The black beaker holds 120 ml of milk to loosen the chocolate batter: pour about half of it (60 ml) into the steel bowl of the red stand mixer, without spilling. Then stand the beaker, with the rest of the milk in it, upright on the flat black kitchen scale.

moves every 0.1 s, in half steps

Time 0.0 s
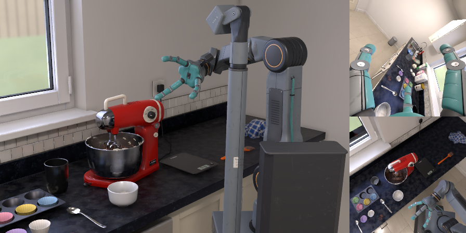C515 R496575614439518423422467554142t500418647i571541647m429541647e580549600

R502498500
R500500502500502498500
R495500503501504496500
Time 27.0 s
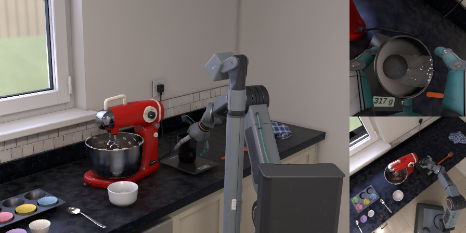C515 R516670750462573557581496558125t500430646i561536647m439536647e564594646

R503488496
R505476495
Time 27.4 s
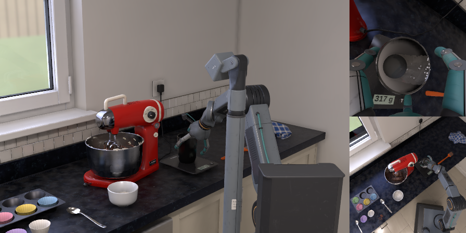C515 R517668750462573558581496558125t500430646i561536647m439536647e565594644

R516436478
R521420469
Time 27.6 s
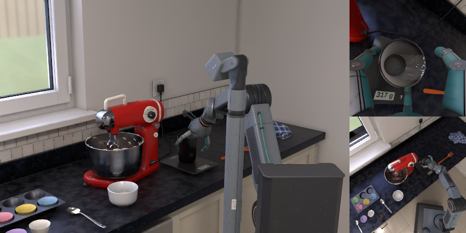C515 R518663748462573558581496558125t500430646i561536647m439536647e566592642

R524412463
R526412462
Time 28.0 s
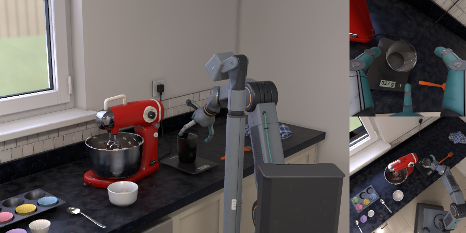C515 R521652744462572558581496558125t500430646i561536647m439536647e569588634

R515456480
hold
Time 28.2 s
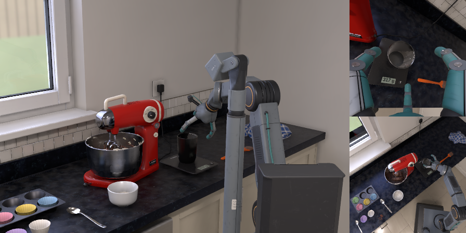C515 R523646741462572558581496558125t500430646i561536647m439536647e570587631

hold
R502494498
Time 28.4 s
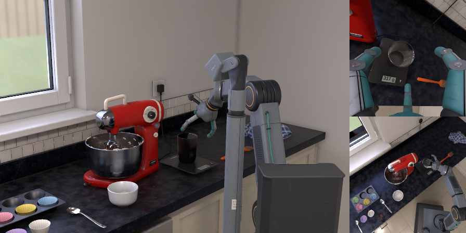C515 R523645740462573558581496558125t500430646i561536647m439536647e570587630

hold
hold
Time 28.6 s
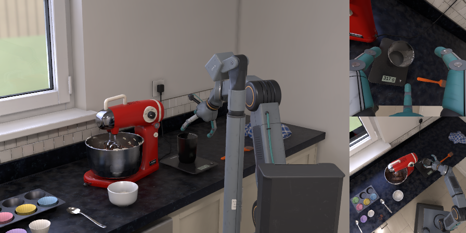C515 R523645740462573558581496558125t500430646i561536647m439536647e571587630

hold
hold
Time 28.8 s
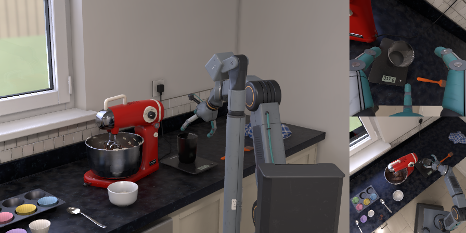C515 R523645740462573558581496558125t500430646i561536647m439536647e571587630

hold
hold
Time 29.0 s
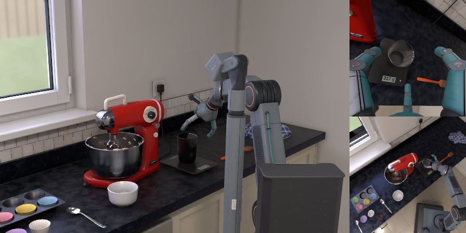C515 R523645740462573558581496558125t500430646i561536647m439536647e571587630

hold
hold
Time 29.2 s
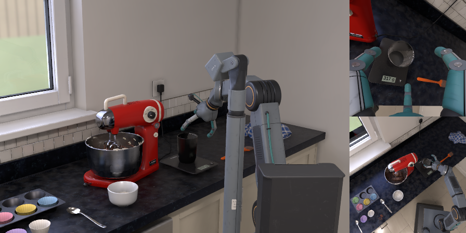C515 R523645740462573558581496558125t500430646i561536647m439536647e571587630

hold
hold
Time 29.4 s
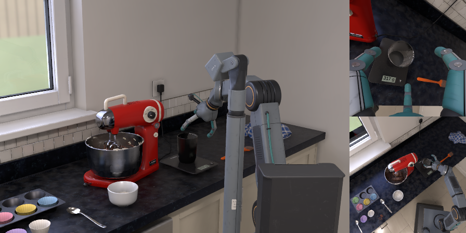C515 R523645740462573558581496558125t500430646i561536647m439536647e571587630

hold
hold
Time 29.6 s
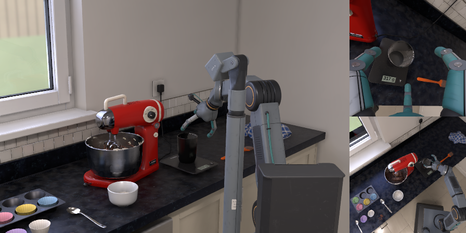C515 R523645740462573558581496558125t500430646i561536647m439536647e571587630

hold
hold
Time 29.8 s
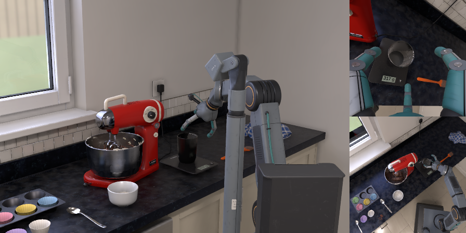C515 R523645740462573557581496558125t500430646i561536647m439536647e571587630

hold
hold
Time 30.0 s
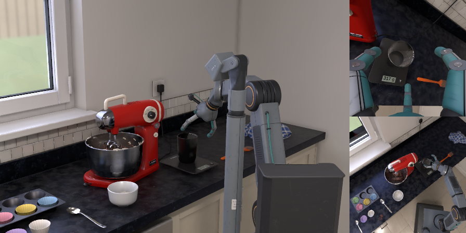C515 R523645740462573557581496558125t500430646i561536647m439536647e571587630

done
